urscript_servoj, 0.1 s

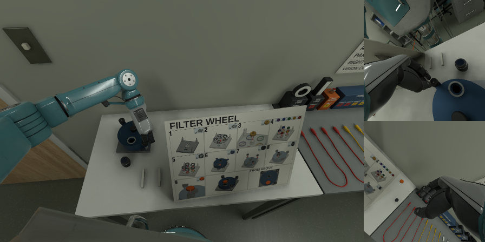R joints 40 57 5 99 71 -98 -11, 468 -438 343, 0 0 -100, 92 39 0, 34, tips 15 22 125, 24 72 125, 6 71 125. L joints 59 37 -67 75 99 -91 -103, 422 205 87, 0 0 -100, 71 71 0, 3, tips 15 -38 124, 23 -56 126, 6 -56 126. Torso joints 371. Base. Head 10 52. Camera 121 14 621, 60 11 -79, 18 -98 0
servoj([0.6910, 0.9882, 0.0903, 1.7353, 1.2419, -1.7112, -0.1954]) # right
rq_move(163) # right
set_thumb([0.015, 0.022, 0.125]) # right
set_index([0.024, 0.072, 0.125]) # right
set_middle([0.006, 0.071, 0.125]) # right
servoj([1.0260, 0.6415, -1.1622, 1.3043, 1.7290, -1.5891, -1.8000]) # left
rq_move(247) # left
set_thumb([0.015, -0.038, 0.124]) # left
set_index([0.023, -0.056, 0.126]) # left
set_middle([0.006, -0.056, 0.126]) # left
set_torso([0.371])
set_base([0.000, 0.000, 0.0000])
set_head([0.1806, 0.9093])

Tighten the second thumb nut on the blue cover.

servoj([0.6910, 0.9883, 0.0904, 1.7365, 1.2419, -1.7116, -0.1945]) # right
set_thumb([0.015, 0.022, 0.124]) # right
servoj([1.0154, 0.6592, -1.1522, 1.3240, 1.7327, -1.5692, -1.7681]) # left
rq_move(225) # left
set_thumb([0.015, -0.031, 0.124]) # left
set_index([0.023, -0.062, 0.126]) # left
set_middle([0.006, -0.063, 0.126]) # left
set_base([0.000, 0.000, -0.0001])
